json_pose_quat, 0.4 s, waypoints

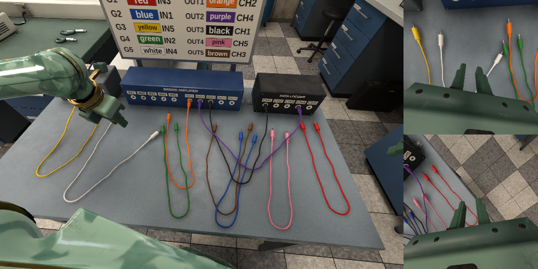R 464 -319 153, 33 -8 -94, -23 -97 0, 23. L 390 371 80, 27 -1 -96, -6 -100 0, 23. Base. Head 19 53. Camera 149 24 472, 57 20 -80, 33 -94 0
{"right": {"position": [0.464, -0.319, 0.153], "rotation": [0.021, 0.978, -0.112, 0.172], "gripper": 0.023}, "left": {"position": [0.390, 0.371, 0.080], "rotation": [0.003, 0.990, -0.028, 0.136], "gripper": 0.023}, "base": [0.000, 0.000, 0.000], "head": [0.334, 0.929]}

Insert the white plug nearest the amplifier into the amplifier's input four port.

{"left": {"position": [0.401, 0.294, 0.085], "rotation": [0.022, 0.977, -0.125, 0.174]}}
